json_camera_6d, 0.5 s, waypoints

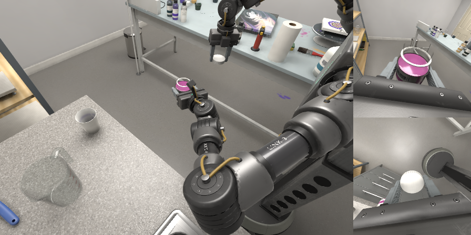R 186 -262 813, -3 64 77, 100 -1 4, 56. L 24 -123 771, -36 -53 77, 93 -27 25, 67. Camera 652, 3 -64 -77
{"right": {"position": [0.186, -0.262, 0.813], "rotation": [-0.031, -0.771, 0.636, 0.999, -0.006, 0.041], "gripper": 0.056}, "left": {"position": [0.024, -0.123, 0.771], "rotation": [-0.070, -0.804, -0.591, 0.929, -0.268, 0.254], "gripper": 0.067}}

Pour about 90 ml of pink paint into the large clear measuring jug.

{"right": {"position": [0.186, -0.262, 0.813], "rotation": [-0.029, -0.771, 0.636, 0.999, -0.006, 0.039], "gripper": 0.050}, "left": {"position": [-0.070, -0.077, 0.692], "rotation": [-0.122, -0.783, -0.610, 0.815, -0.430, 0.388], "gripper": 0.059}}
